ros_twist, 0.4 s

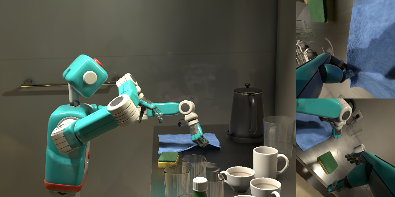R 327 22 169, 0 0 -100, 100 0 0, 63, tips 10 -7 82, 14 69 82, 3 69 83, -8 69 80, -19 68 68. L 532 124 34, 58 24 -78, 20 89 42, 0, tips 13 -23 83, 13 -32 83, 2 -29 83, -8 -28 80, -18 -30 72. Camera 377 -1461 564, -4 98 -21, 100 3 -3

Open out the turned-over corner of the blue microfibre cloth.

right_twist: {linear: {x: 0.000, y: 0.000, z: 0.000}, angular: {x: 0.00, y: 0.00, z: 0.00}}
right_gripper: {position: 0.031}
right_thumb: {thumb_x: 0.000, thumb_y: 0.037, thumb_z: 0.000}
right_index: {index_x: 0.000, index_y: -0.039, index_z: 0.000}
right_middle: {middle_x: 0.000, middle_y: -0.035, middle_z: 0.000}
right_ring: {ring_x: 0.000, ring_y: -0.035, ring_z: 0.000}
right_little: {little_x: 0.000, little_y: -0.028, little_z: 0.006}
left_twist: {linear: {x: -0.004, y: -0.016, z: 0.004}, angular: {x: 0.00, y: 0.00, z: 0.00}}
left_gripper: {position: 0.027}
left_thumb: {thumb_x: -0.004, thumb_y: 0.080, thumb_z: 0.018}
left_index: {index_x: 0.003, index_y: -0.073, index_z: 0.010}
left_middle: {middle_x: 0.000, middle_y: -0.057, middle_z: 0.004}
left_ring: {ring_x: 0.000, ring_y: -0.051, ring_z: 0.002}
left_little: {little_x: 0.000, little_y: -0.047, little_z: -0.001}
